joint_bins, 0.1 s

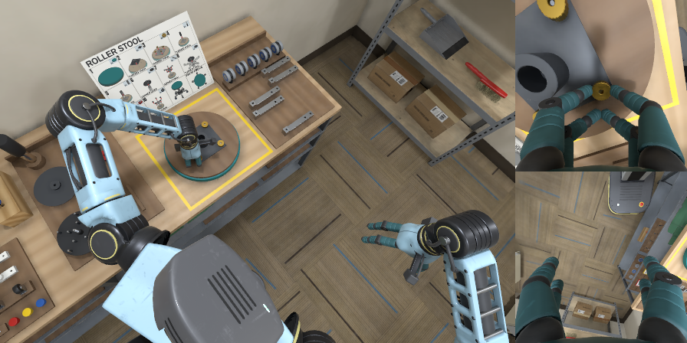R joints 116 71 -83 114 -68 115 138, 377 -303 1188, 0 0 -100, 0 100 0, 112, tips 19 -66 131, 19 66 131, -19 66 131, -19 -66 131. L joints -58 125 20 109 -84 45 -97, 408 340 848, 0 0 -100, -73 -68 0, 20, tips 19 18 131, 19 -18 131, -19 -7 127, -19 7 127. Torso joints 732. Base. Camera 118 -10 1861, 34 11 -93, 51 -86 9

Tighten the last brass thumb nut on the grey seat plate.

128 128 128 128 128 128 128 255 128 128 128 128 128 128 128 128 128 128 128 128 130 128 125 130 126 125 133 11 128 132 130 128 123 131 128 127 129 128 129 129 128 128 128 128
